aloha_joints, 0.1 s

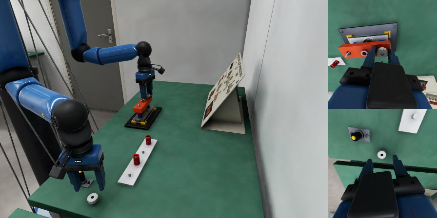R joints 35 -12 105 0 -92 -130, 307 -374 68, 0 0 -100, 100 9 0, 58. L joints -8 -6 106 0 -100 159, 393 173 107, 0 0 -100, 48 88 0, 39. Torso joints 815. Base. Camera 556 -762 512, -7 88 -46, 100 7 -3
[-0.137, -0.112, 1.849, -0.001, -1.737, 2.780, 0.42, 0.607, -0.217, 1.824, -0.001, -1.607, -2.269, 0.61, 0.815, 0.000, 0.000, 0.000]

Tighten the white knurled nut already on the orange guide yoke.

[-0.137, -0.112, 1.850, -0.001, -1.738, 2.777, 0.42, 0.607, -0.216, 1.824, -0.001, -1.607, -2.269, 0.61, 0.815, 0.000, 0.000, 0.000]
